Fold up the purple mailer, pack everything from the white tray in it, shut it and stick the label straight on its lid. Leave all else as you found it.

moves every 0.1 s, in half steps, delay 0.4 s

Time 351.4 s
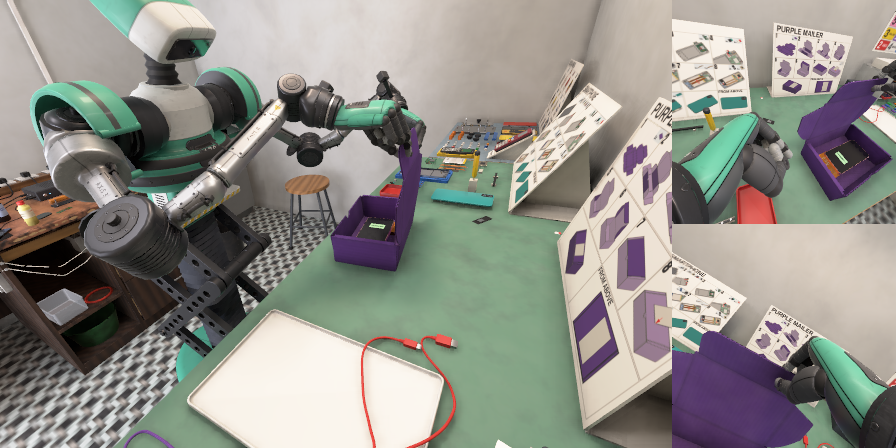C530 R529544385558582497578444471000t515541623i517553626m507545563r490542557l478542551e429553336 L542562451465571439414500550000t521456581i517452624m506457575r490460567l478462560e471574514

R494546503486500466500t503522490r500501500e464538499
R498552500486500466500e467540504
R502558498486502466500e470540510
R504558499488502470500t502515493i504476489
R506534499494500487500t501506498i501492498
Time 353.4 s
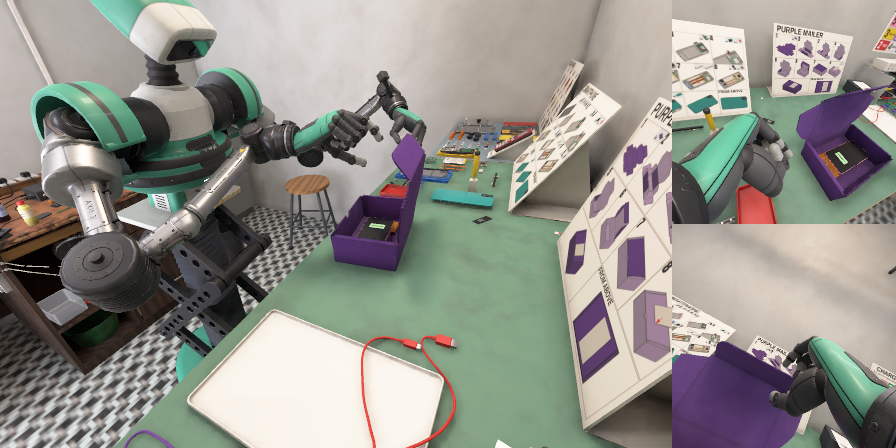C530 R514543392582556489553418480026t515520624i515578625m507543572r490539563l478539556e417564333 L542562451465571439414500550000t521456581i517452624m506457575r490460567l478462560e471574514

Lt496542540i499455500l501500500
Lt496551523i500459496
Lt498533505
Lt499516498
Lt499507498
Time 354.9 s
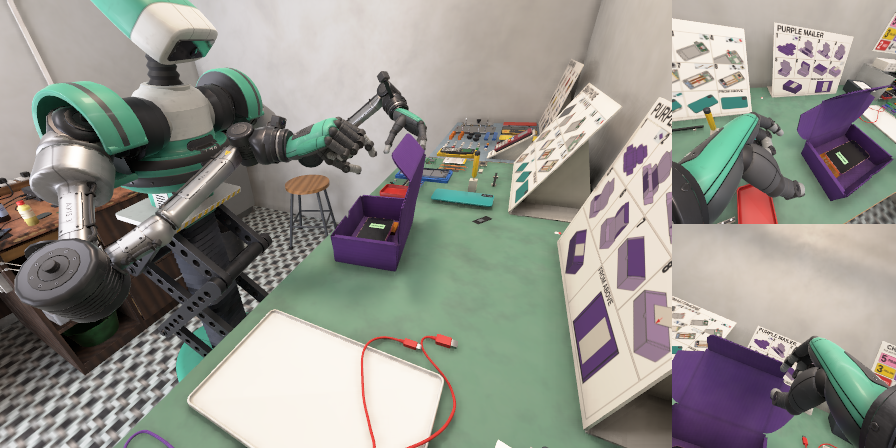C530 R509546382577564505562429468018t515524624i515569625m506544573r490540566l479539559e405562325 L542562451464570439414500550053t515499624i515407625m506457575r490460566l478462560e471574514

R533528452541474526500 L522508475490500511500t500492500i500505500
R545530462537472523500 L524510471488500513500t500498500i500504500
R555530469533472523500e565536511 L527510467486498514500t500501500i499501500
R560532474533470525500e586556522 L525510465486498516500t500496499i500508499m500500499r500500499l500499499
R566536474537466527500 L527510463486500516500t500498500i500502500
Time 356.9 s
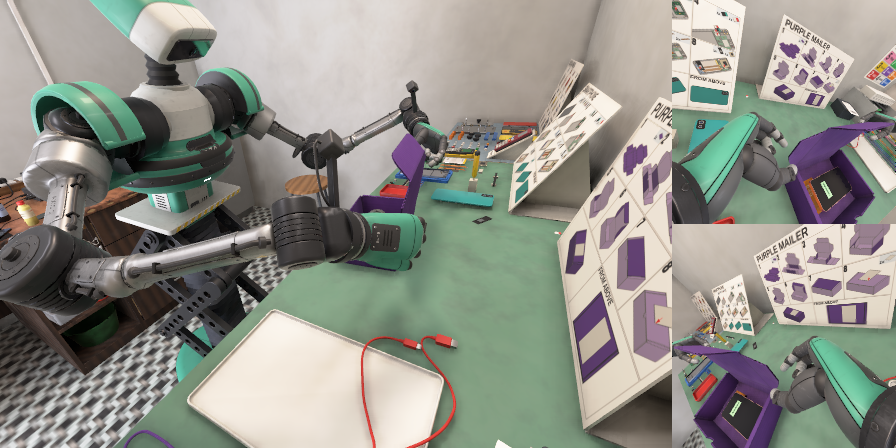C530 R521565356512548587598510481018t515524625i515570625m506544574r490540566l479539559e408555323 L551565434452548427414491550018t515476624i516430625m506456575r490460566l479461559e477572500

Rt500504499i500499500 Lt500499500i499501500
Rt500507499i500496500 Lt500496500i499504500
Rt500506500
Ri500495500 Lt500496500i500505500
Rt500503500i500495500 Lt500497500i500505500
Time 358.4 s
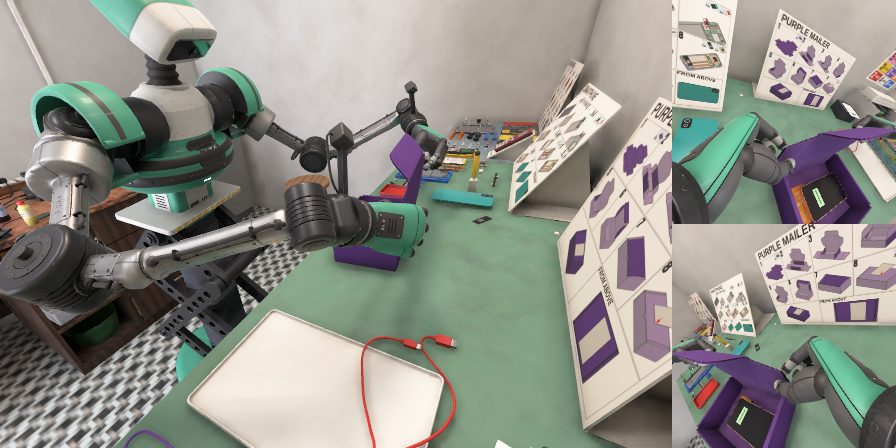C530 R524565362514548587597511478000t515539625i516556626m506544574r490540566l479539559e410556324 L549565427453548426413489548001t515466624i516444626m506456575r490460566l479461559e476574498

Rm500500497r500500497l501501497 Lt500497498i501509498m500500498r500500499l500500499
Rm500500497r500500497l501501498 Lt501494497i502512496m500500497r500500497l500500497
R496498501498512500500t501508498i501492497m500500497l500500498 L496500501502488498500t501492498i502510497m500500497
R492498503496528501500m500500497r500500497l500500498 L491500505504472499500t500492498i501508498m500500497r500500497l501499497
R487496506496538501500 L487498506504462499500m500500497r500500497
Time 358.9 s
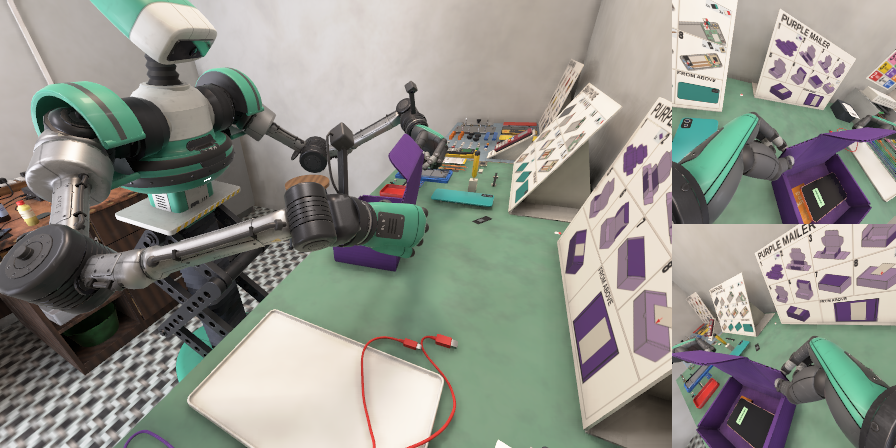C530 R524565362514548587597511478000t515540624i517554626m506544572r490540563l479539557e410556324 L549565427453548426413489548000t515462624i516446626m506456575r490460566l479461559e476574498

R485496508496540501500t501509497i501493497m500500497r500501497l500501498 L483500504504460499500m500500497l501499498
R485496510496538501500 L482500502504462499500m500500497r500500497l500500498
R484496514498538502500m500500497r499501498l500501498e474482486 L480500501504462499500
R481496520498540502500 L474498499504462499500t501492498m500500497r500499497l500500498
R481496524496540501500t502506498i501491497m500501498r499501499 L468496496504462499500
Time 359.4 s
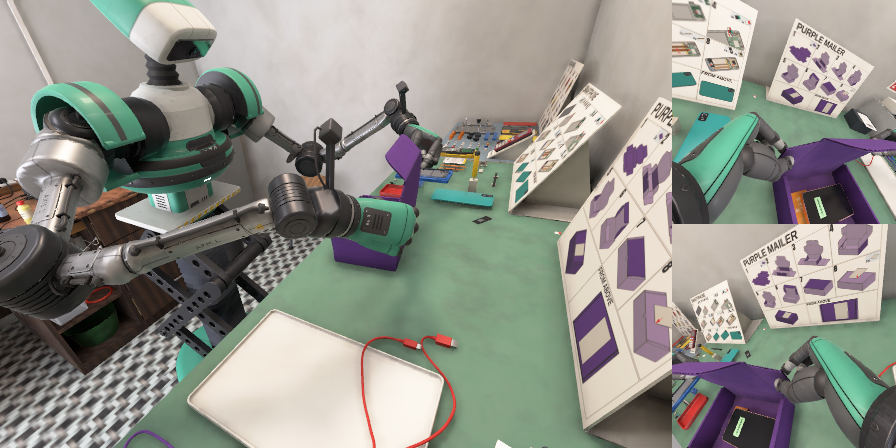C530 R523565362530550581591511460000t515540624i517554625m506544567r491540559l479540554e405554321 L548565428469550419405489530000t515462624i517449626m506456569r490460561l479460555e472578501

R482496528496540501500 L465496491502462498500t502493498m500500497l500499498
R485496534498538502500 L463496487502462500500t503495498r499499499
R487498539498538502500t504504499r500501499 L464498479504462501500i502510496m500499498l500499499
R491498539496540501500t503504499i501492497 L467498475504460499500t503496499i502508497r500499499
R494498542496540501500t501502500i500497499 L467498471504460499500t501497499i500503499
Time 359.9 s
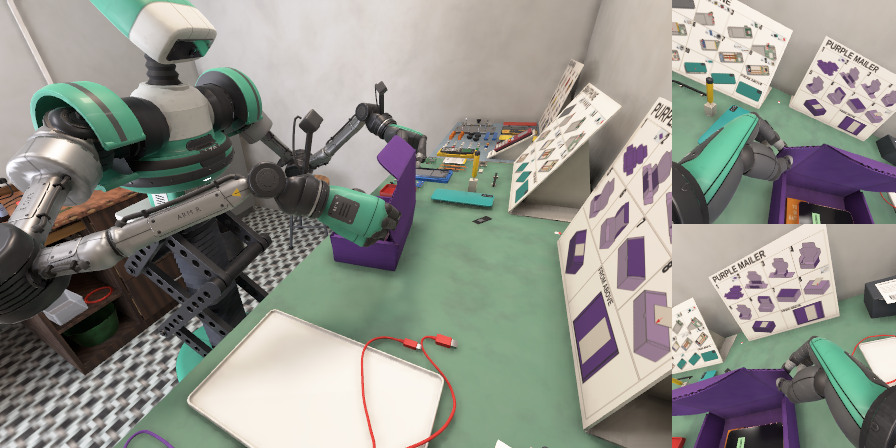C530 R520564365554554565572510431000t513543623i516556626m507545563r490542557l478542551e398551318 L544564428498554416401491496000t514460624i516447626m506456565r490459557l479460552e462586505

R498498546498538502500t500499500i501500500r500499500 L466498465504464499500t500500501i499499500m500501501r500501501
R501498555498526502500i500499499e563520541 L465498457502476500500t499502501m500501501r500501501
R503498555500512502500t499496500i501495498e552512533 L465500457502488500500t499504501i501505499
R503500551500504502500t500497500i501493498e539508525 L467500461500496500500t500503499i501507498m500500501l500501500
R500502546t500495500i501495498m500500501r500500501l500500501 L469500464t500505500i501506498l500501501e505500493
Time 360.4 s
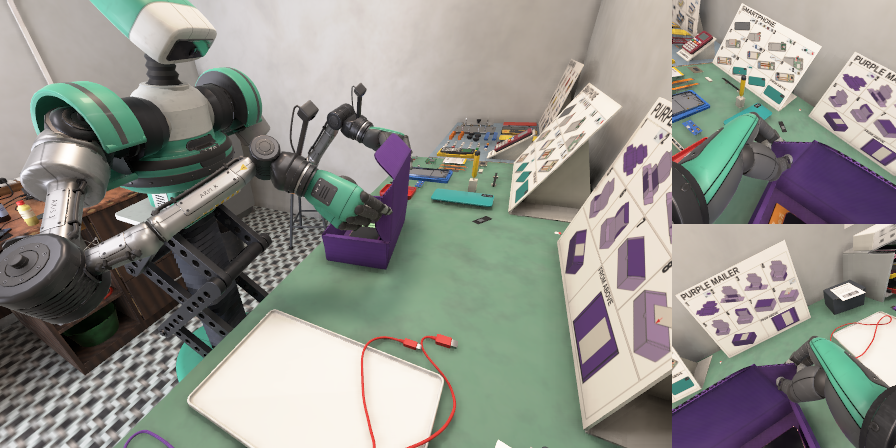C530 R517564371572556541544508411000t514544623i515560627m507546563r490542556l478542551e405559324 L538564425528556422408492462000t514459623i516442627m506454562r490458556l478458551e454591499

R492502517502488502500t500488501i501497498m500500502r500499504l501498503 L485502492500514502500t501511500i501502497m500501505r500500503l501502503e507494525
R481504479504472501500t501486501i502493497m500499507r500499503l501498505 L504504529497528504500t501515500i502507495m500500504r500501504l501501505e504492557
R476502452504464501500t501487500i502490496m500500506r500499506l500499504 L515502552497536504500t501513499i502510494m500500504
R473500446504464501500t501496500i502493497m500500503 L516498559496534501500t501503500m500499504r500500505l500500502
R476498450504466501500t501501500i501496499m500500502r500500504l500500502 L515496554496534501500t500496500i500502499r500500504l500500502
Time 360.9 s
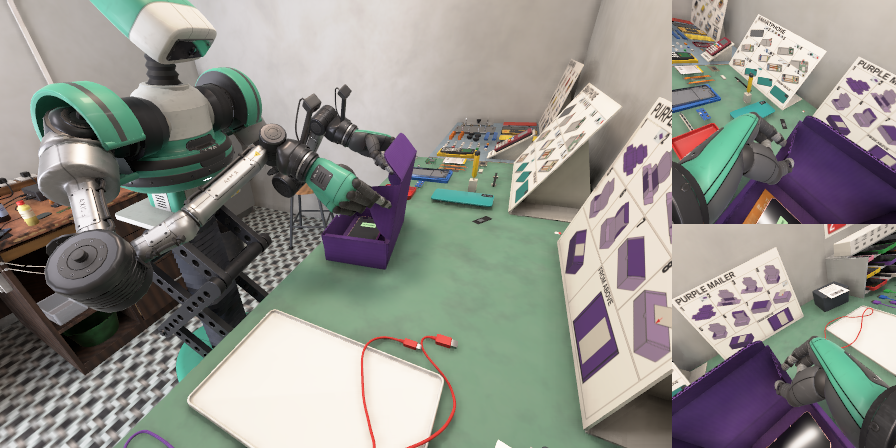C530 R517563381576556532534507406009t514537624i513575627m507545563r490541557l478541552e416562331 L531563419536556426412494452012t514467624i513424628m506456564r490459557l478459552e453593492

R478500455502468498500t500503500i499501501m500500502r500500502 L516500547496534501500i500499503m500500502r500499503
R481500457502468498500i499503502r500500502l500500502 L517500541498534502500m500500502r500500502l500500502
R485500460504468499500m499500502 L515500538498532502500i500499502m500500502l500500502
R490498470504478499500m499500502 L508496527498522502500m500500502
Rm500500502l501500501 L502498512498510500500
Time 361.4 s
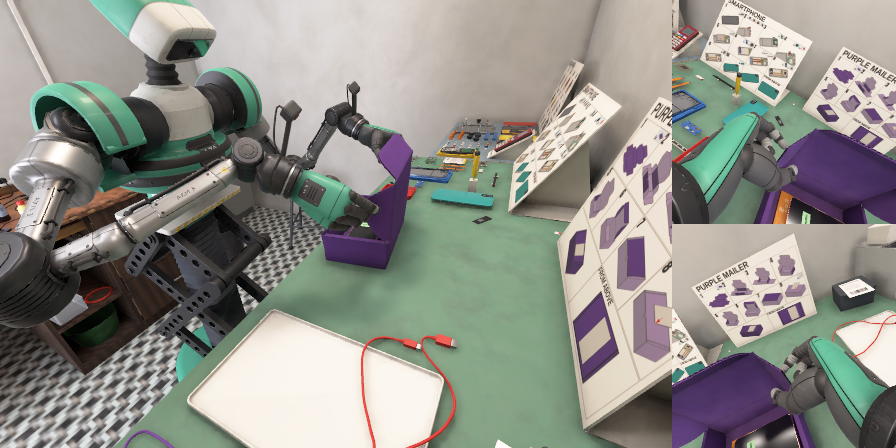C530 R511563371564555554559509420014t515525624i516564624m507544570r490540564l478540557e398555320 L533563430513555417403491479017t515476624i515434623m506456571r490460564l478460557e453590507

Rm500500502 Lm500501501
hold
hold
hold
hold
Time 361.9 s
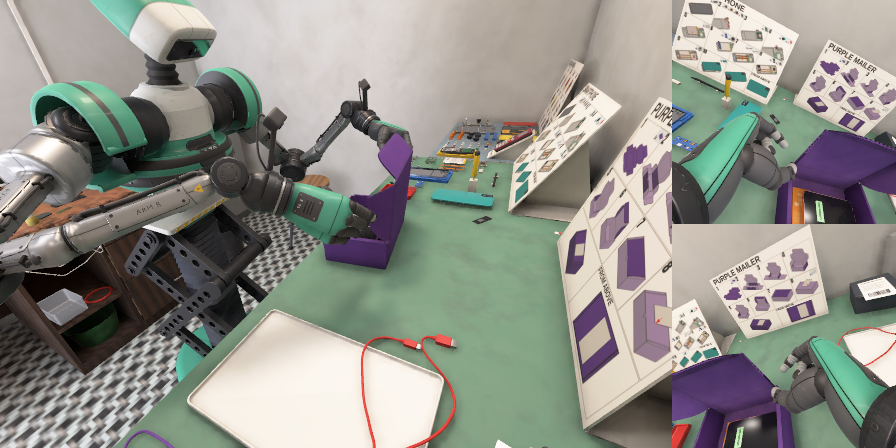C530 R508563365554553566573510432015t515526624i515568625m506544573r490540566l479540559e386548315 L535563437497553415400490498016t515474624i515432626m506456573r490460566l478460559e455587514

L498498500
L498496502
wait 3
R504496497492486503500t500495500i500505500 L506498497506512497500t500505501i499495500
R511494493485472504500t500490500i500509500 L511496495513526494500t500509501i499490500
R517490490481464506500 L517494496517534492500t500508500i500492500
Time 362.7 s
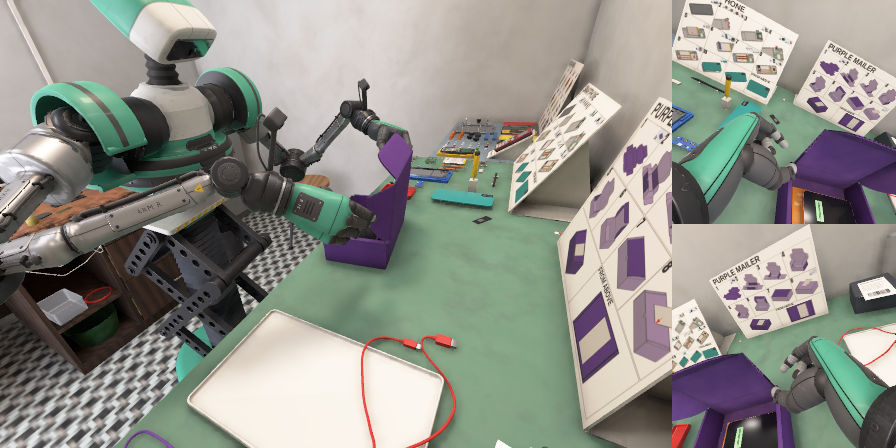C530 R508563365554553566573510432015t515526624i515568625m506544574r490540566l479540559e387548316 L535563437497553415400490498015t515474624i515432626m506457574r490460566l478460559e454587514

R517492492481464506500 L517494496517534494500
R515490494481464504500 L515492496517534494500
R513492494481466504500 L513492496517532492500
R515492494481466504500e540492505 L513492494515532492500
R517492494481464506500 L515492494515532492500
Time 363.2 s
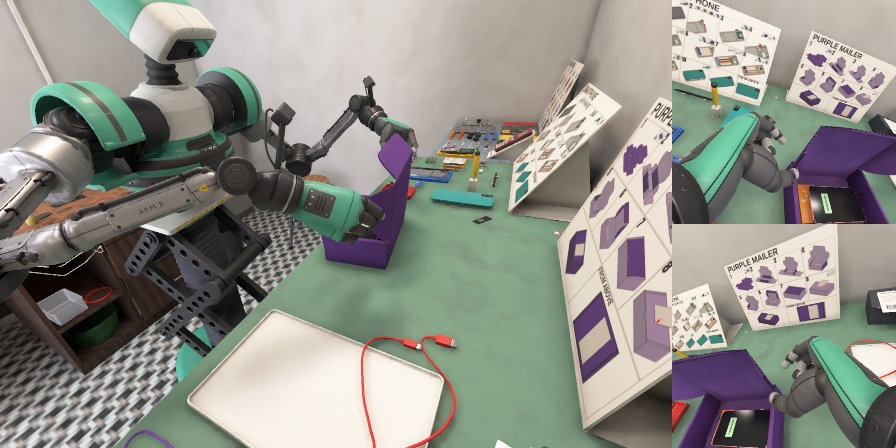C530 R509562364540561569584507446028t515518624i515576625m506544574r490540566l479540559e389546315 L537562436485561422401494514028t515482625i515424626m506457574r490460566l478460559e460583515

R517492494481464506500 L515492494517534492500
R515494496481464506500 L515492496517534492500
R513492496481466504500 L513492496517534492500
R512492498481466504500 L513492494517532492500
R514492498481466506500 L511492493517532490500
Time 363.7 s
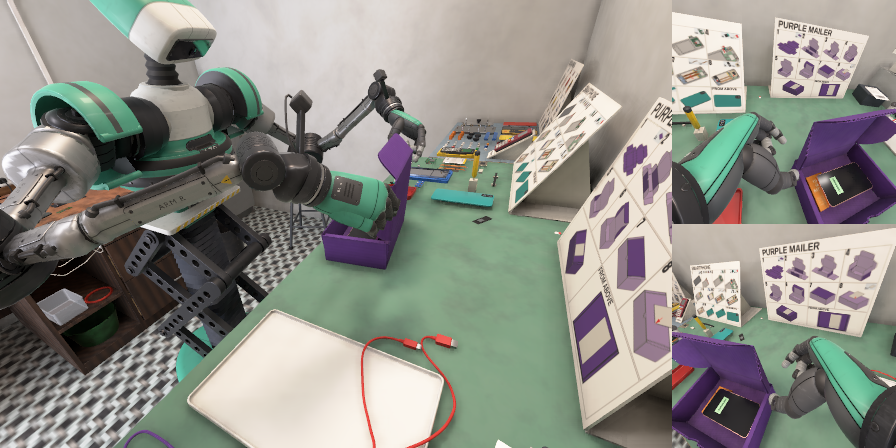C530 R512561362516573567596504473029t515516624i515577625m506544574r490540566l479540559e399544317 L540561436469572438409496541029t515483624i515423626m506457574r490460566l478460559e471574513

R516494498481464506500 L511492495515534492500
R516494498481464506500 L511494495515534492500
R514494498481466504500 L511494493517532492500
R512492498481466504500 L511492489517532492500
R512492498481466504500 L509492491517534492500
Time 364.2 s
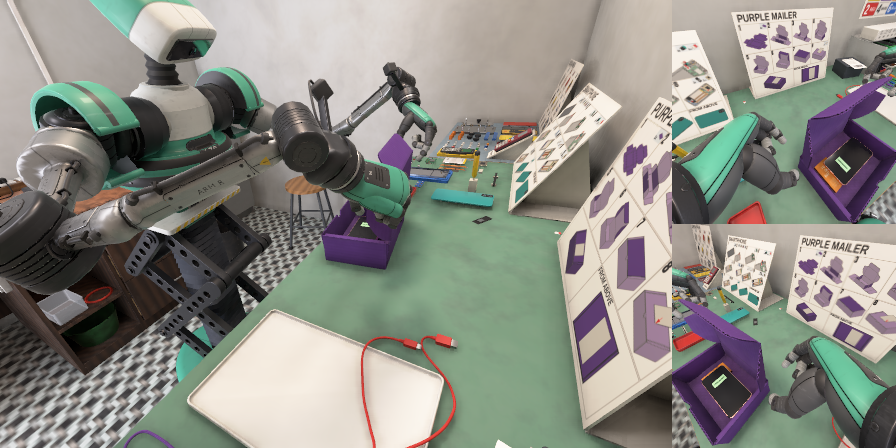C530 R515559361494583556600506502029t515516624i515577625m506544574r490540566l479540559e412543321 L543560435459582461424493565029t515483624i515423626m506457574r490460566l478460559e481563507

R512494500481466506500 L509492491517534492500
R514494500481466506500 L509494493517532490500
R514494504481464506500 L508494489517532490500
R516494514481466504500 L503494480515532492500
R519496541483472504500 L490498456513526494500
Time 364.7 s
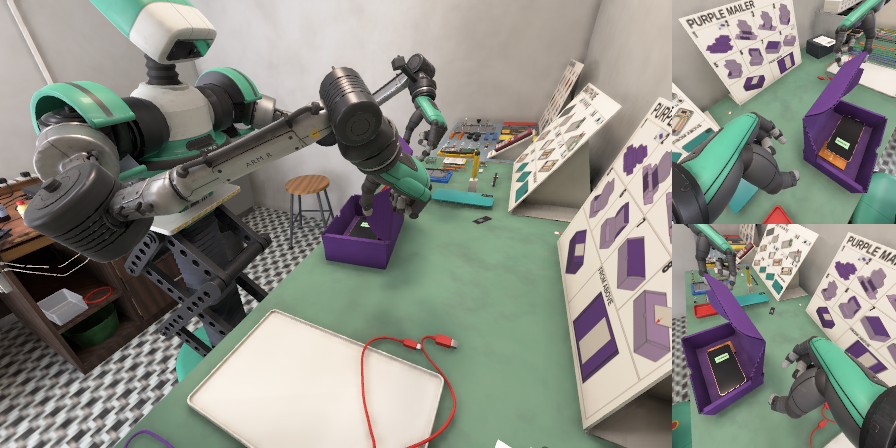C530 R518558359476590538594512531029t515516624i515577625m506544574r490540566l479540559e426538328 L545558434456589486446487583029t515483624i515423626m506457574r490460566l478460559e489552498

R520502565488482502500t500501500i500499500 L474504438511518495500t500499500i500501499
R507518566496494503500 L463520445506506499500
R494530548503506504500t500503500i500498500e493518493 L462530469501494504500t500497500i499503500
R484526526511520508500t500504500i500496500 L469528490496480512500t500494500i500506500
R486512514517528510500t501511498i501489498m500499498r500501498l500500498 L478510497493472519500t500498500i500501500
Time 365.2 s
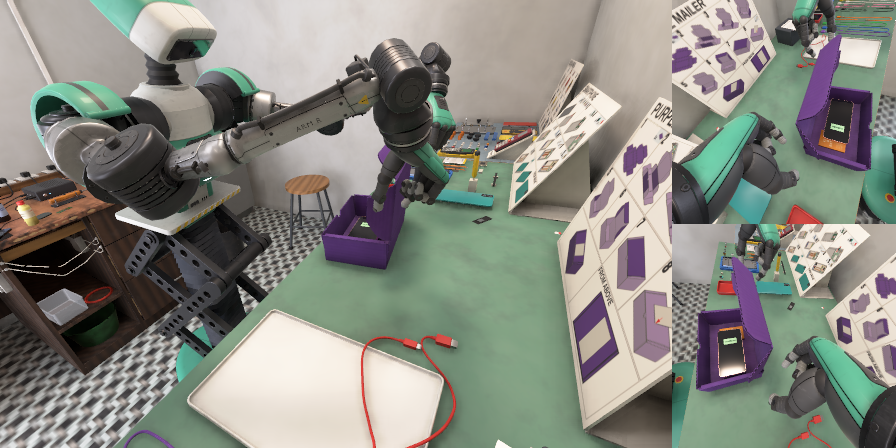C530 R522558364465592516582522553029t515516624i515577625m506544574r490540566l479540559e439530340 L546558429461592508467478592029t515483624i515423626m506457574r490460566l478460559e492541487

R489502507519532511500t500499500i500499500m500499500r500501500l500499500 L486500502491468521500t501497500i501503500
R489500505521534509500t501506499i500494499m500500499r500500499l500500499 L490500503489468519500t501493499i501508499m500500498r500500498l501500498
R490500503522534505500t501506499i500494499m500500497r500500497l500500497 L492500503488468517500m500500497r500500497
R490502503520534503500t501507499l501500497 L492500503486470514500t501494499m500500497l501500497
R492502503520534501500t501502500i500498500m500500497r500500497l501501498 L490500503486470512500i500503500m500500497r500500497
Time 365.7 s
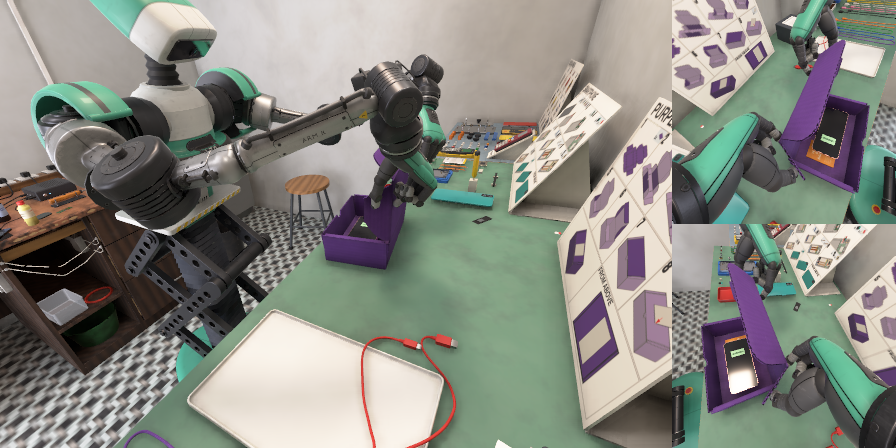C530 R520562373462589526586524544018t515523623i516570625m506543573r490540565l479540558e438534340 L538562422453588502459475588023t514479624i515427625m506457574r490460566l478460559e490548486

R489502505520534499500i500499500m500500498r500500498l501500498 L490502503484470512500t501498500i500501500l500500498
R487504506519534494500t501500501i500501501m500500499r500500499l500500499 L487504504483468508500t501499500i500499500r500500499l500500499
R483504508517534490500t501498501i500503501m500500502r500500502l500500502 L483504504480468501500t501501500i499497500m500500502r500500502l500500502e468552546
R479506509514532484500t501497501i500504501l500500502 L479506505478470495500t501503501i499496501m500499504r499499504l500501504
R474506511509530477500i499503500m500500502r500500502 L473506506477472489500
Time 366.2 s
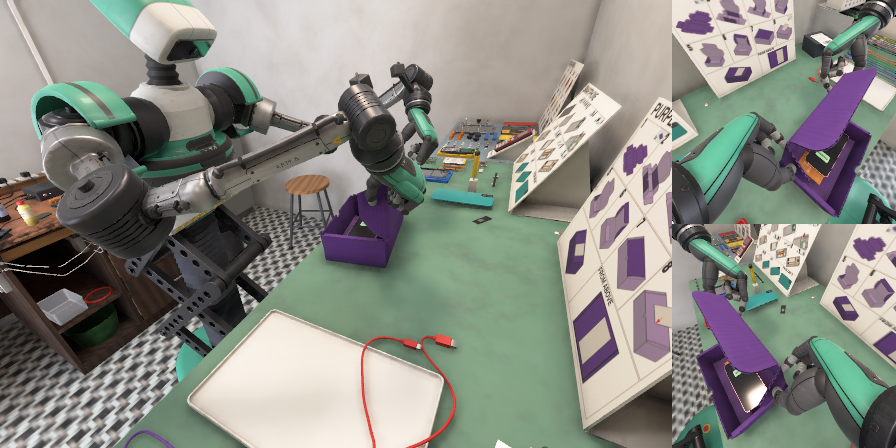C530 R519562375471581551595522521014t514526623i516566624m506543569r490540562l479540556e430540332 L536562422445581479439478576015t514474624i516434625m506457570r490460562l479460556e487557492

R472508512504526472500t501497501i499501500m500500502r500500502l500500502 L471508508478476483500t502502501m500500502r500500502l500500502
R470510514502522468500m500500502r500500502 L468510510479478477500m500500502
R468514516497516465500m500500502r500500502l500500502e427506474 L466512510480484471500t503501500
R468516516493510463500t502499500m500500502 L466514510482490467500i501501499
R470516514489504462500i500498500 L468514510485496464500i501502499
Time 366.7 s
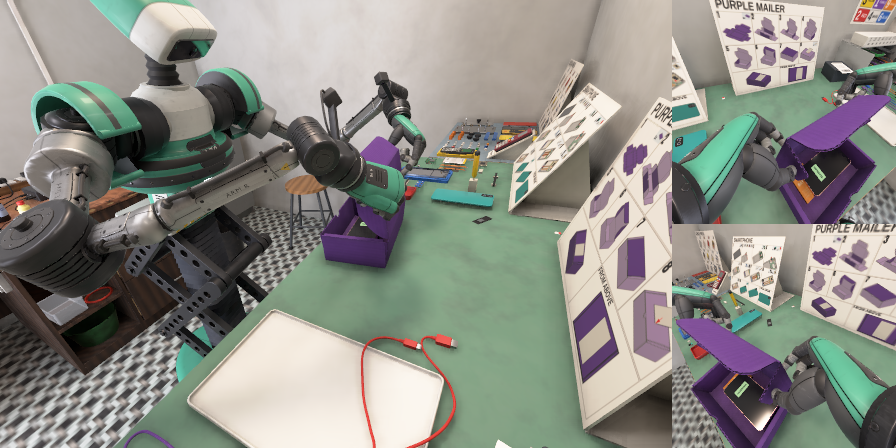C530 R515564377497576565600507495018t514524624i515571625m506543571r490540563l479540557e415547323 L532564423456576451421493561020t513477624i515429626m507456573r490459565l479461559e478570503

R472518512488500466500t502500500 L470516510488500466500
R483512508491498479500t502500500 L481512508493502477500t502500500i500501500
Rt503500500 Lt501494499i500505499m500500499r500500499l500500499
Ri501496499 Lt501489498i501510498m500500497r500500497l500500497
Lt501486497i501514497l501500497
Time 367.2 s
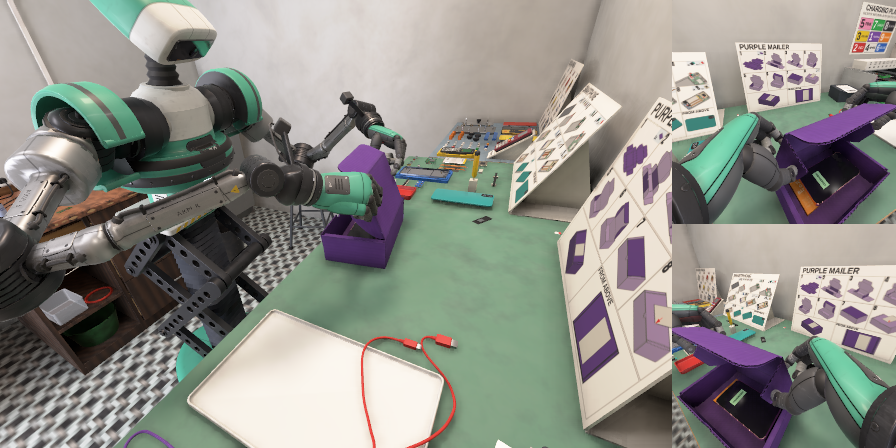C530 R509567380528575560596476486020t514522624i515572626m506543574r490540566l479540559e398549318 L525566425482575436418524551020t515477624i515429625m507456574r490460566l479461559e462582514

R500502500t502501500 L498500500500500500500t501492498i501509498m500500497r500500497
Rt500504500i500496500 L498500500i501508499m500500497r500500497l501499498
Rt500509499i501493499m500501498r500500498l500500499 Lt501499500i500505499m500500497l501499498
Rt500513497i501488497m500500497r500500497l501500497 Lt501501501i500503500m500500497r500500497l500500498
Rt501509498i501490498m500500497 Lt501502501i500501500m500500497r500499498l500499498
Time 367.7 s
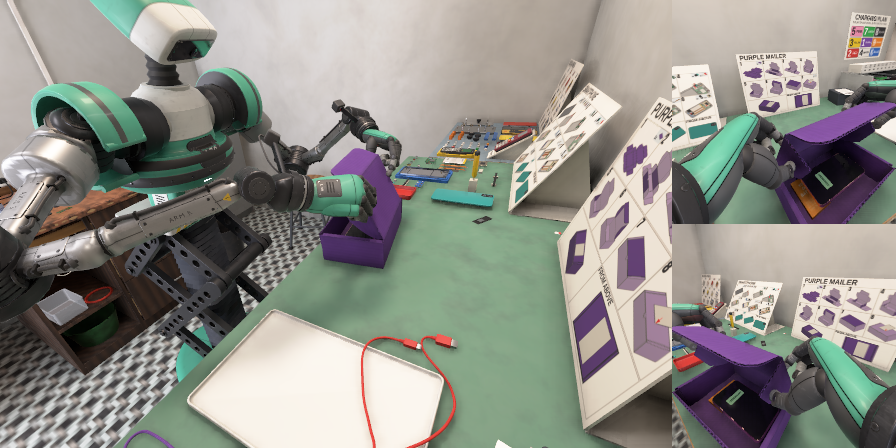C530 R508568381532575559594469488021t516521624i515571625m506543574r490540566l479540559e394550317 L524568425487575435420531551010t514469623i515433624m507456571r490460563l479461557e457585516

Rt501504499i500493499m500500497r500500497l501501498 Li500499501m500500499r499499499l500499500
Rt501500500i500496499m500500497r500500497l500500498 Lt502502500i500498500m500500501r499499501l500500501
Rt501499501i500498500m500500497l500500498 Lm500500503r500500502l500501502
Rt501498501i500499500r499501498 Lt501502501r500500503l500501502
Rm500501500r499501500 Lt501505501i500498500m500500502
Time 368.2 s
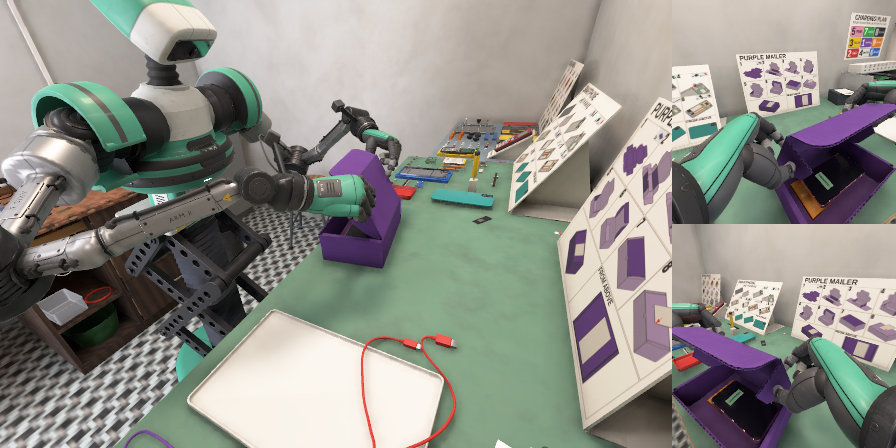C530 R508568381532575558594470488011t514529623i516567625m506543571r490540563l479540556e394550317 L524568425487575435420531551012t514471623i515434625m507456567r490459559l479460553e457585516

Rt501498500i500499500m500500502r500501501l500500501 Lt501505501m499500502r500500502l500500502
Rt501498500m500500503r500500502l500500502 Lt502505501m499500502r500500502
Rt501498500i500499500r500500502 Lm500500502r500500502l500500502
Ri500499500m500500502r500500502l500500502 Lm500500502r500500502
Rt501498501i499500500m500500502r500500502 Lt502501500m500500502r500500502
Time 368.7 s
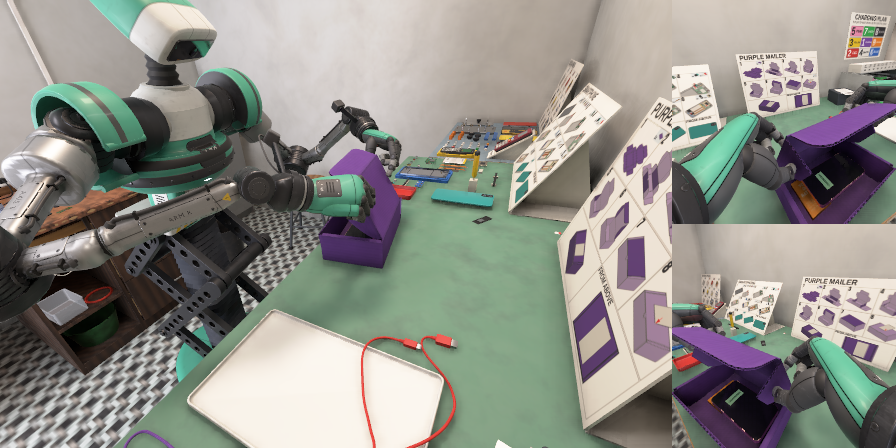C530 R507568381532575558594470488013t514528624i515568625m506544568r490541560l479540554e394550317 L524568425487575435420531551017t514475624i515431625m507456570r490459562l478460556e457585516

Lm500500502l501500501
R496504503499500494500i500499500 L494504501497500496500t503501500i500499500m500500502
R487516506496500481500t501499500i500499500m500500501r500500501l501500501 L483514506492500485500
R479526509494496473500t501496500i500502500m500500502r500500502 L474524513487502476500t502505500i499495500l500501501
R472530512489490474500t501493500i500505500m500500502l500500501 L472530516492506473500t501506500
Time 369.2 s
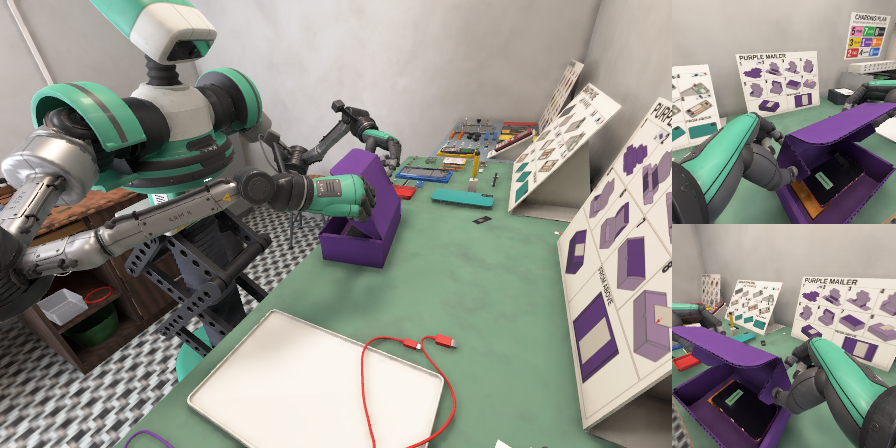C530 R507568381532575558594470488016t514526624i515569626m507543571r490541563l478540557e394550317 L524568425487575435420531551021t514478625i516430625m506457573r490459566l478460558e457585516

R475526509488484486500t501493500i500504499l500499501 L478526513500512482500i499496500
R483518506489482507500t502494500i500502499 L487516508514516500500t501503500
R492508499491484525500 L493508505524518515500
R494500499491484537500t503498500i501498500 L495502505529516522500t501496500i501502500
R492498499493484539500t503494500i501503500 L495500505531514524500i501503500l500500499
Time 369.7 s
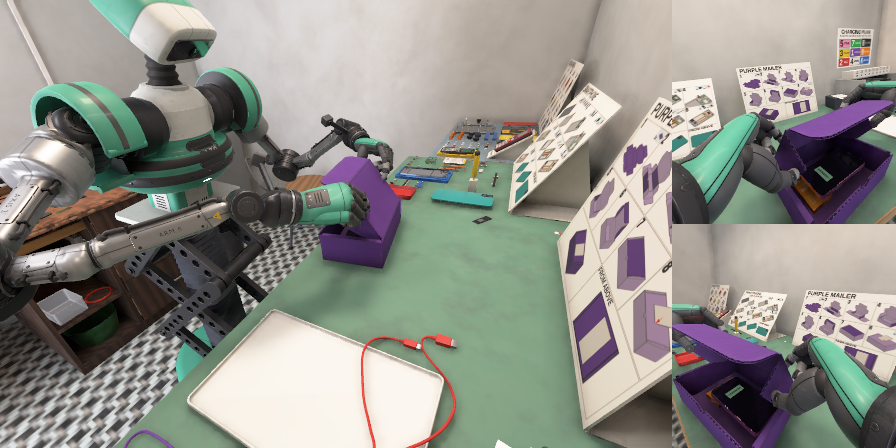C530 R503572382541572556589454494024t513520624i515576626m507543574r490541565l479540558e388552317 L519572427497572431428546551029t515483624i515423625m506457574r490459566l479461560e447588520

R492500499493484539500t501495500 L495500505531514524500t500498500i500502500
R490504499491482537500t499498500i500503500 L493504505531518524500t499503500i500499500
R488508498491480535500t499501500 L491510509529520522500t499505500i500499500l501500500
R492502497492480531500t499497500i500505500e545488510 L497504508526520520500t499506500i500498500
R507480491493482521500t499492500i500509500 L514482504519516513500t500510500i500493500
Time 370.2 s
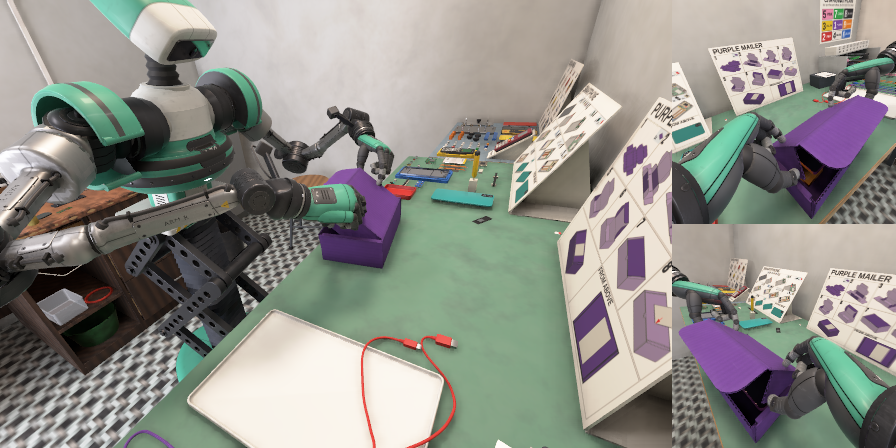C530 R500574382515583554597477509034t516513624i515581625m507543574r490541566l479539559e393545315 L517574429478583449431524568028t516482624i515421625m506457574r490459566l478461559e456582522

R522456487494486513500i500508500 L529458498511514508500t500510500i500492500
R530446484495488509500i500503500 L535448495508512503500i500491500
R528452486497492508500t500498500i500498500 L533454494508510503500
R515470490 L519472496i500501500
R504490497500498500500
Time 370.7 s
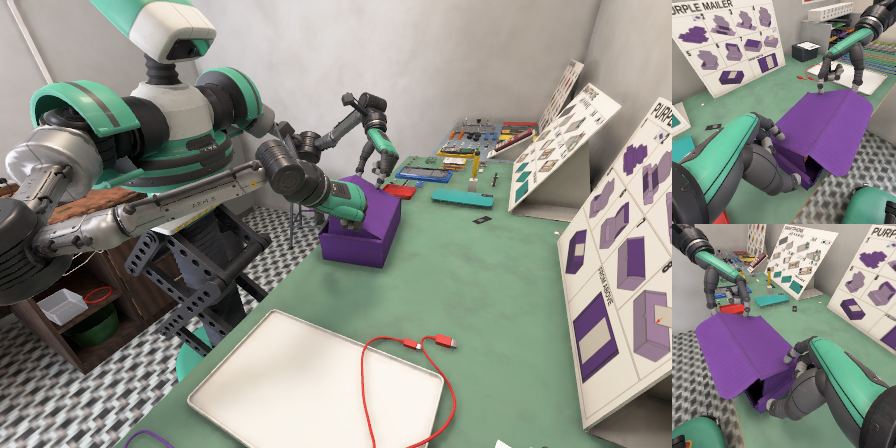C530 R498573380485586549597502526045t515507624i515590625m507543574r490541566l479539559e404543318 L517573432458586471441498580042t515491625i515414625m506457574r490459566l479461559e470573518

R498498500 Li500503500
hold
R498498500498502500500t501502500i500497500 L502500500t500499500i500501500
R495488493497522494500t501508500i500492500 L513504494503508492500
R490472485494546487500t500512500i500487500 L526506485506518483500
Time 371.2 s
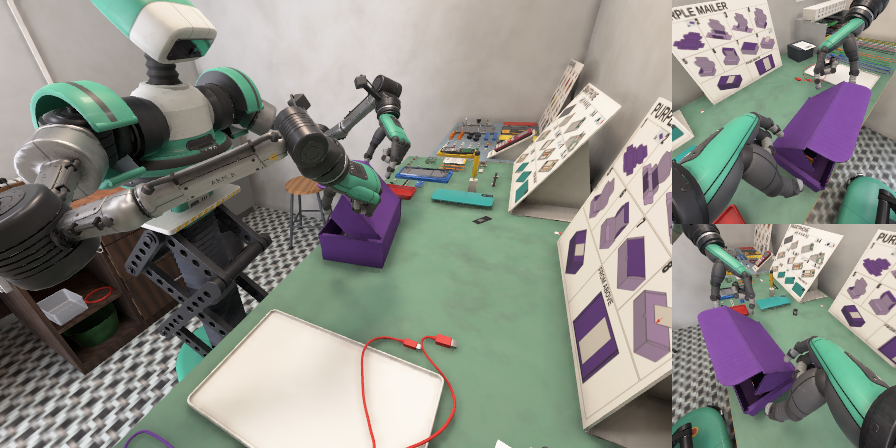C530 R503565378479586546595507531048t515504624i515590625m507543574r490541566l479539559e412540320 L522566431455586478446493584049t515496624i515409625m506457574r490459566l479461559e478566511

R483460480492562483500t500502500i500498500 L533508478509524477500
R478458481490566481500t500509500i500491500m500500499r500500499 L535510476509524477500
R476460483490568481500t500501500i500497500m500500501r500500501 L537512479509522477500
R476462487492568483500t500503500 L535510478509524477500
R477460493490566481500t500503500i500495500r500500501 L535512478509524475500
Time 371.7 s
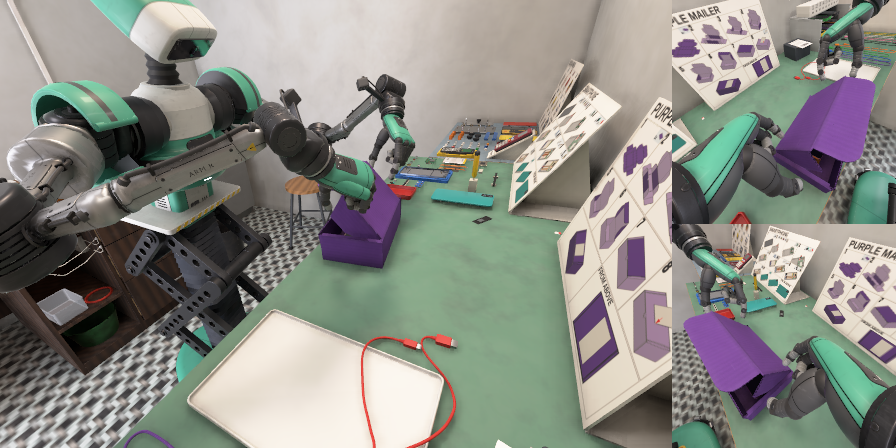C530 R502562376493588546599502511034t515512624i515579625m507543574r490541566l479539559e407539318 L526567429460590483452495587048t515496624i515410625m506457574r490459566l479461559e480565509

R479458503487562478500t501514498i501486498m500500497r500500497l500501498e518486502 L535516478509524475500
R492464541479532473500t500502500i500501500m500501500r500499500l500500501e549494511 L524528483507520481500
R512474588472496470500m500500501r500500501e576502520 L511538491504512486500
R524488622465466473500 L498544500501506494500
R529494633463452475500 L491542505
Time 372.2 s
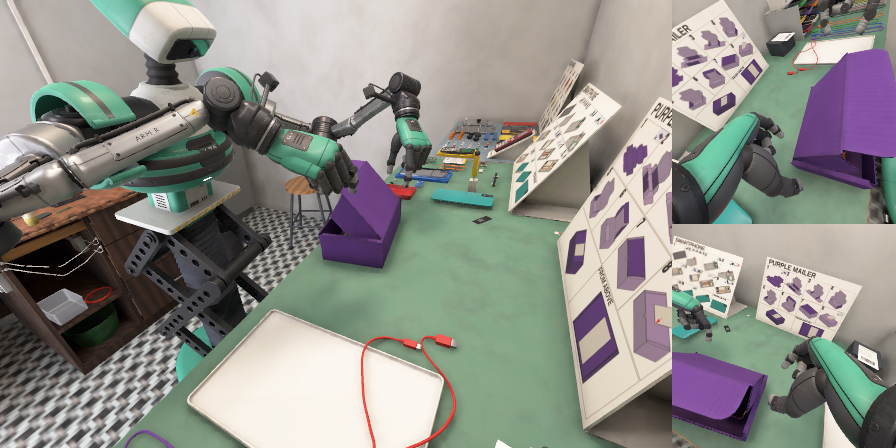C530 R497552372532589531588484456026t515517624i515573625m507543574r490541566l479539559e396534314 L535570424476597498470494595048t515496624i515410625m506457574r490459566l479461559e485559500

R529504633468454480500t500499500e585512542 L487542506
R531516629476464485500e590510552 L483544506
R522514592487478492500 L488532502
R510508544494490497500
L498502500
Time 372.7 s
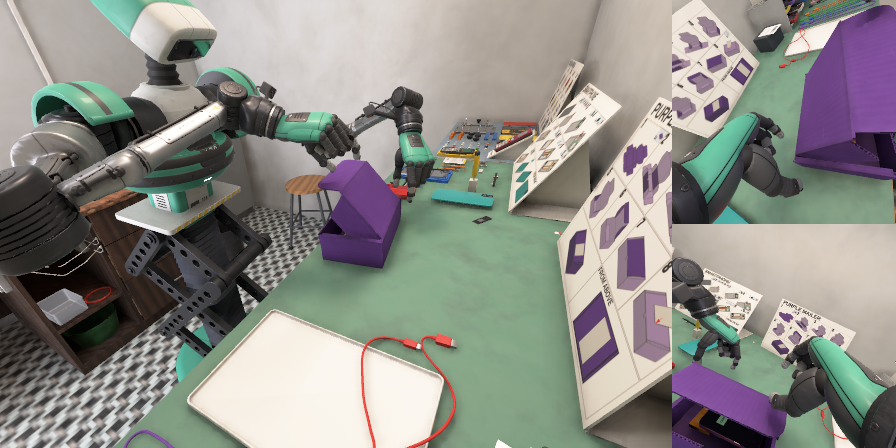C530 R502547396551585516585454476026t515518624i515576625m507543575r490540566l478539560e412534319 L537580423484599502478494597048t515496624i515410625m506457574r490459566l479461559e485560498

hold
hold
hold
hold
hold
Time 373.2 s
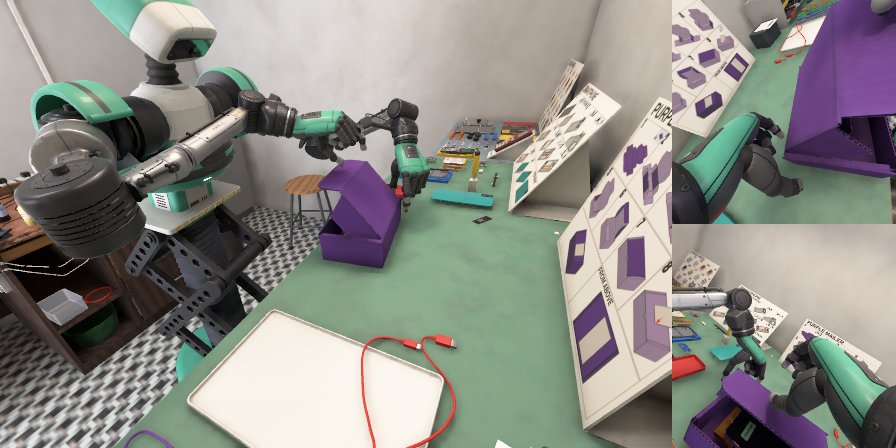C530 R505549411553584515585448492027t515518624i515576625m507543575r490540566l478539560e425536327 L535585424484599502478494597048t515496624i515410625m506457574r490459566l479461559e482564501

L500498500
hold
R500500500
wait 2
R498506502501500496500 L498502502
R496512501501502494500 L494504503
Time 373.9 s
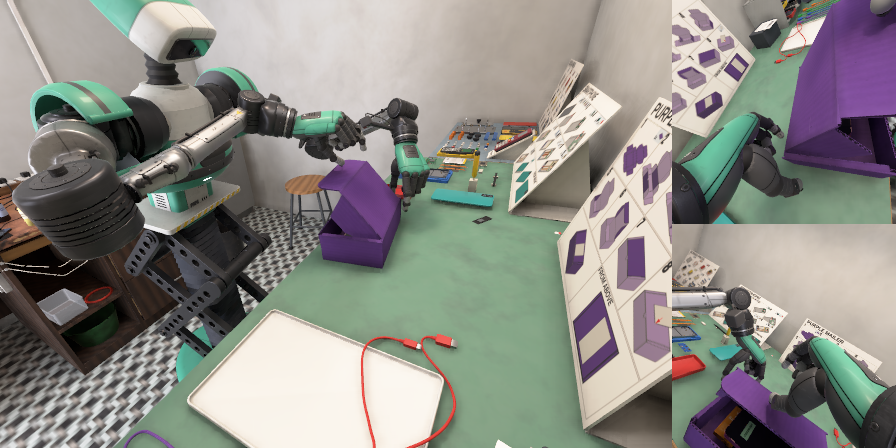C530 R505550411553584515585448492027t515518624i515576625m507543575r490540566l478539560e425536327 L535585424484599502478494597048t515496624i515410625m506457574r490459566l479461559e482564501

R494518501501502492500 L491506505
R494522501 L491506505
R490532503499500494500
R487542504499500494500 L498502502
R487548504501502494500t500499500
R492548503501502494500e492526501
R496548501499502492500
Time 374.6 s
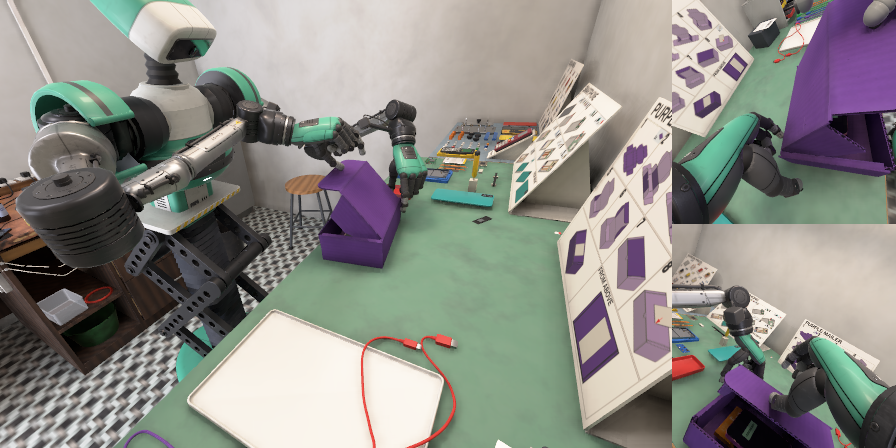C530 R505553411556581515583444491027t515518624i515576625m507543575r490540566l478539560e424539327 L534586425484599502478494597048t515496624i515410625m506457574r490459566l479461559e482565502

R500550500499502490500
R506548497499502490500
R511546495499500490500t500503500i500498500
R509546495499494494500t499506500i500495500 L500500500
R502544500498488500500e483506492
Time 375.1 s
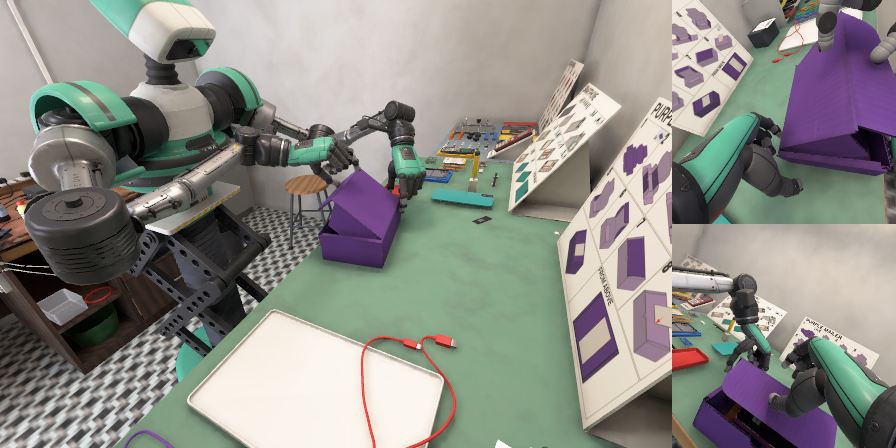C530 R502563412561578515579440490028t515517624i515576625m507543575r490540566l478539560e422545327 L533586425484599502478494597048t515496624i515410625m506457574r490459566l479461559e481565502

R502530500498490502500t499503500i500498500l501500499 Li501501500
Rt499507499i500495499m500500498r500500498l501500498
Rm500500497r500500497 Li501502500
Rr500500497l500501498
Ri500499500m500500498 Li501502501
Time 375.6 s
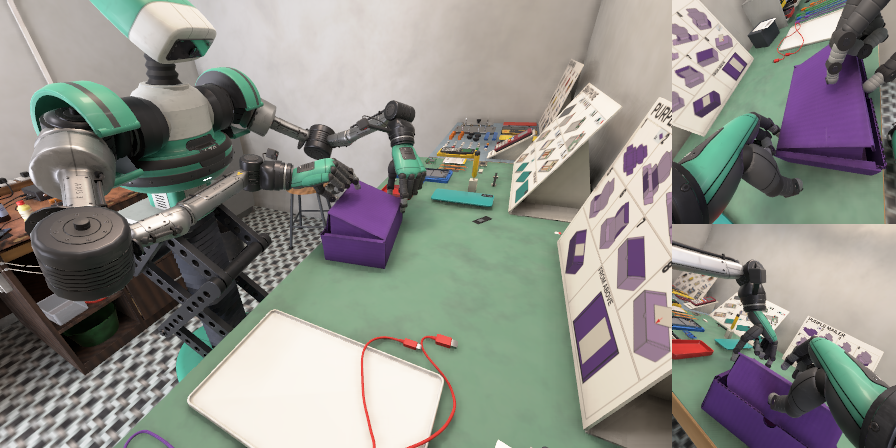C530 R502574412564575517577436493025t516517625i515572625m507543575r490540566l478539560e418551327 L533586425484599502477494597048t515496624i514410625m506457574r490459566l479461559e481565502

Rl500500499
Rm500500499r500500499l500500499
Li502503500
R502504498499500506500m500500499
R500508500499502520500
R500510500498504530500r500501499
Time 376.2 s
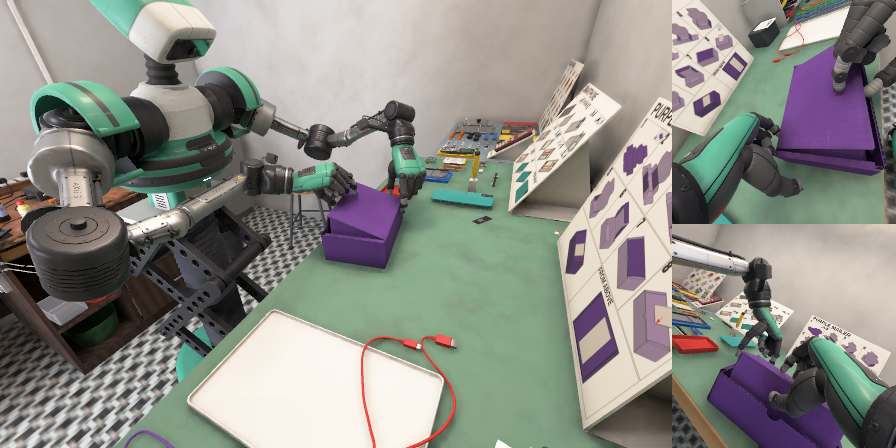C530 R502576412563576518577437495021t516519624i515567625m507543571r490540563l479540557e418551326 L533586425484599502477494597048t515496624i514410626m506457574r490459566l479461559e481565502

R500508502499506534500t499502500
R498508502499506536500t499506499i500495499l500500499e531472510
R498506502501506536500m500500499 Li501503501
R498504502501506536500t500498501i500503501m500500502r500500502l500500502
R498504502503506537500i500505501
R498504502503504537500t500495501i500506501
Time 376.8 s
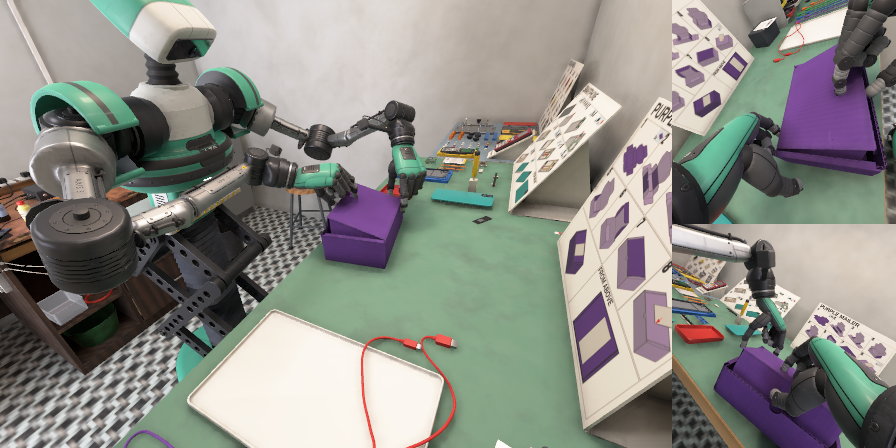C530 R501577412550585516587451494018t516523624i515568625m507543570r490541562l479540556e421548327 L533586425484599502477494597048t515496624i515410625m506457574r490459566l479461559e481565502

R500506502503504537500t500498500m499500502r500500502l500500502
R502508502503504537500t500498500i499504500m499500503
R502508502503504537500 Li501503500
R502508500505502537500r500499501l501499501e522486517
R502510500505502535500t500499500
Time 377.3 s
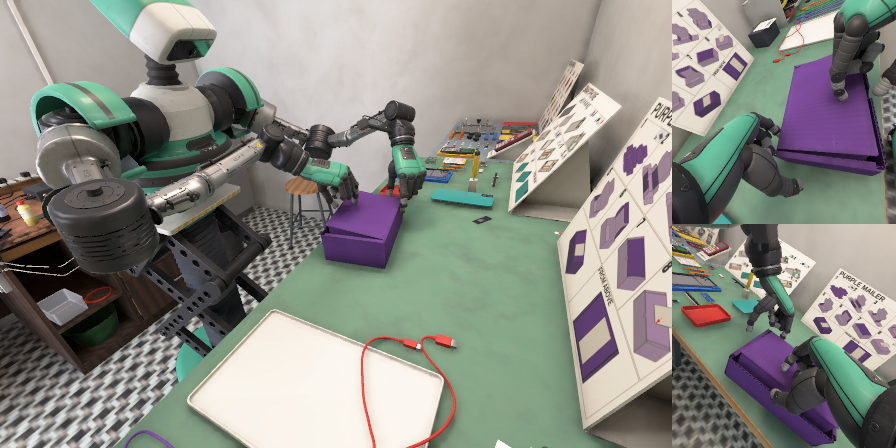C530 R500579413522596516597480489020t515523624i515571625m507543572r490541564l478540558e427543330 L533586425484599502477494597048t515496624i515411626m506457574r490459566l479461559e481565502

R502510500504500527500
Ri500499500
Ri500498500
hold
Ri500497500 Li501503500
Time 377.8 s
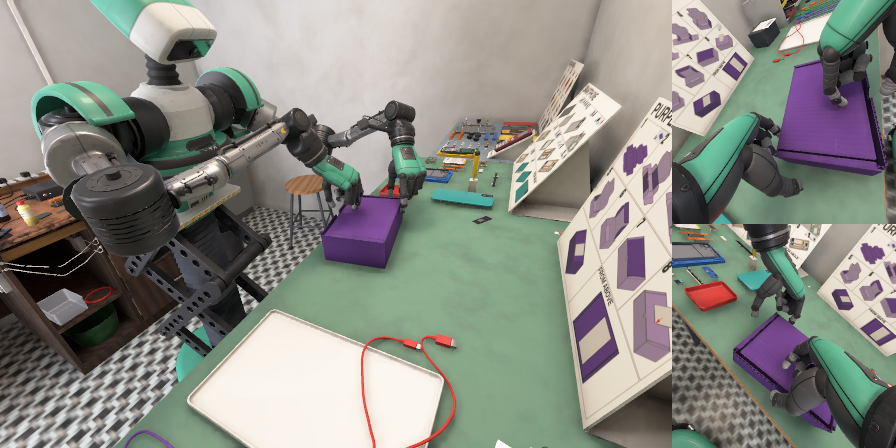C530 R499581413491598519598511486024t515521624i515576625m506543574r490540566l479539560e433540335 L533586425484599502477494597047t515496624i515411626m506457574r490459566l479461559e481565502

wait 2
R492470487496502499500t500502500 L503452506500502498500t500498500i501502500
R489438464495506493500t500503500i500495500 L505412511501504496500t500492500i500501500
R498436421489512480500t500501500i500499500 L501412506499510494500t500489500i500499500
R505468384483516474500t500507499i501493499m500501499r500500499l500500499e435478443 L490456497499514492500t500489500
R513492360480518469500t500501500i500498500m500501500r499500500e419488439 L487480488499516492500t500490500
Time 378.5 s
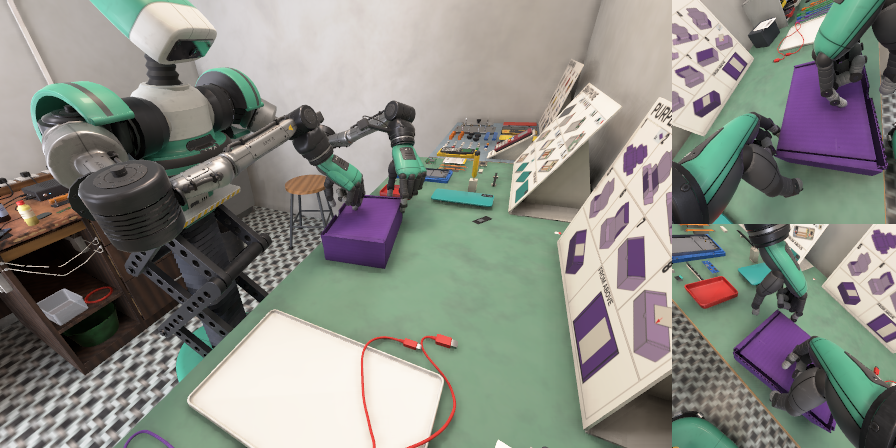C530 R499581413487597520598516486024t515521624i515575625m506543574r490540566l479539560e434540336 L533586425484599502477494597047t515496624i515411625m506457574r490459566l479461559e481565502

R515498357478518467500t500505499i500494499m500500499e413494444 L490486487497516490500t500491500
R513502356478518467500t501512497i501488497m500500497r500500497l500501498e410502452 L489486489497518490500t500498499i500508500m500500499
R513500356478520467500t500498501i500501501m500500501r500500501l500501500e413502460 L487486490497516490500t500502500i500503500m500500499
R513502358478520467500r500500501l500500501e417506469 L487486490497516492500t500499500i499506500m500500501
R513502360478520467500e423506476 L487486488497516492500t500498500i500509500m500500501
